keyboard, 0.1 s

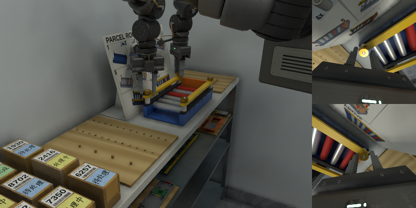R 101 324 1149, 0 100 0, -33 0 94, 36. L -31 321 913, 0 100 0, 98 0 22, 36. Camera 1247, 0 38 92, 100 0 0

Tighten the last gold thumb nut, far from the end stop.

R> q13 L> w1 q13
